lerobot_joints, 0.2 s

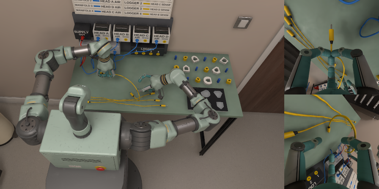R joints 50 66 -52 109 135 -73 -35, 446 -219 943, 8 76 -64, 7 64 77, 59, tips 0 -38 147, 32 19 146, -32 19 146. L joints 89 11 -84 88 -131 118 38, 500 -10 964, 0 0 -100, 100 1 0, 2, tips 0 8 134, 9 -5 134, -8 -5 134. Torso joints 352. Base. Camera -296 -199 2035, 53 -2 -85, 4 -100 5
{"right_j1.pos": 49.7, "right_j2.pos": 65.9, "right_j3.pos": -51.9, "right_j4.pos": 108.7, "right_j5.pos": 135.1, "right_j6.pos": -73.4, "right_j7.pos": -34.7, "right_grip.pos": 41, "right_thumb_x.pos": 0.0, "right_thumb_y.pos": -37.6, "right_thumb_z.pos": 146.7, "right_index_x.pos": 32.2, "right_index_y.pos": 18.5, "right_index_z.pos": 146.5, "right_middle_x.pos": -32.3, "right_middle_y.pos": 18.8, "right_middle_z.pos": 146.5, "left_j1.pos": 89.2, "left_j2.pos": 10.7, "left_j3.pos": -83.8, "left_j4.pos": 88.2, "left_j5.pos": -131.1, "left_j6.pos": 118.1, "left_j7.pos": 37.8, "left_grip.pos": 1, "left_thumb_x.pos": 0.0, "left_thumb_y.pos": 7.8, "left_thumb_z.pos": 133.5, "left_index_x.pos": 8.6, "left_index_y.pos": -4.9, "left_index_z.pos": 133.5, "left_middle_x.pos": -7.5, "left_middle_y.pos": -5.2, "left_middle_z.pos": 133.5, "t1.pos": 351.9, "forward.pos": 0.0, "left.pos": 0.0, "turn_left.pos": 0.0}

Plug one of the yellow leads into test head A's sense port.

{"right_j1.pos": 49.6, "right_j2.pos": 65.9, "right_j3.pos": -51.9, "right_j4.pos": 108.7, "right_j5.pos": 135.1, "right_j6.pos": -73.4, "right_j7.pos": -34.8, "right_grip.pos": 41, "right_thumb_x.pos": 0.0, "right_thumb_y.pos": -37.8, "right_thumb_z.pos": 146.4, "right_index_x.pos": 32.3, "right_index_y.pos": 18.5, "right_index_z.pos": 146.4, "right_middle_x.pos": -32.4, "right_middle_y.pos": 18.8, "right_middle_z.pos": 146.4, "left_j1.pos": 84.5, "left_j2.pos": 14.9, "left_j3.pos": -83.5, "left_j4.pos": 91.9, "left_j5.pos": -134.5, "left_j6.pos": 116.9, "left_j7.pos": 37.6, "left_grip.pos": 0, "left_thumb_x.pos": 0.0, "left_thumb_y.pos": 2.9, "left_thumb_z.pos": 130.3, "left_index_x.pos": 2.3, "left_index_y.pos": -1.2, "left_index_z.pos": 129.5, "left_middle_x.pos": -1.2, "left_middle_y.pos": -1.3, "left_middle_z.pos": 129.5, "t1.pos": 352.5, "forward.pos": 0.0, "left.pos": -0.1, "turn_left.pos": 0.0}
